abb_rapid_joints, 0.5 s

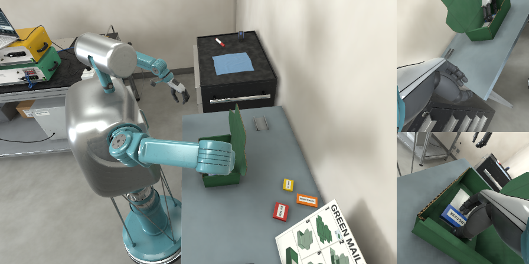R joints -62 136 22 116 -13 3 90, 381 -200 27, -1 0 -100, 32 95 0, 49, tips 15 14 125, 21 79 126, 4 79 126. L joints 74 84 -84 132 73 -43 7, 375 264 117, 0 0 -100, -71 70 0, 23, tips 15 -28 124, 21 -66 125, 4 -66 125. Torso joints 340. Base. Camera 113 -855 988, 21 68 -70, 92 -38 -9
T_ROB_R: MoveAbsJ [-62.5,135.5,22.4,116.3,-13.1,3.0,90.1], vmax, fine, tool0;
T_ROB_R: g_MoveTo 49.4;
T_ROB_R: Set_thumb [15.1,14.4,124.5];
T_ROB_R: Set_index [21.1,78.7,125.6];
T_ROB_R: Set_middle [4.4,78.8,125.5];
T_ROB_L: MoveAbsJ [73.6,83.9,-84.5,132.3,72.9,-42.5,7.0], vmax, fine, tool0;
T_ROB_L: g_MoveTo 23.5;
T_ROB_L: Set_thumb [15.3,-27.5,124.1];
T_ROB_L: Set_index [21.1,-66.1,125.2];
T_ROB_L: Set_middle [3.7,-65.9,125.5];
Set_torso [340.3];
Set_base [0.0,0.0,0.0];

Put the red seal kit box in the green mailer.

T_ROB_R: MoveAbsJ [-43.4,137.0,14.2,123.9,-8.6,7.5,93.8], vmax, fine, tool0;
T_ROB_R: g_MoveTo 49.9;
T_ROB_R: Set_thumb [14.4,13.9,124.6];
T_ROB_R: Set_index [21.1,78.8,125.6];
T_ROB_R: Set_middle [4.4,78.6,125.5];
T_ROB_L: MoveAbsJ [73.6,83.8,-84.4,132.3,72.8,-42.6,7.1], vmax, fine, tool0;
T_ROB_L: g_MoveTo 23.6;
T_ROB_L: Set_thumb [15.5,-27.5,124.2];
T_ROB_L: Set_index [21.1,-66.2,125.9];
T_ROB_L: Set_middle [3.7,-65.6,125.5];
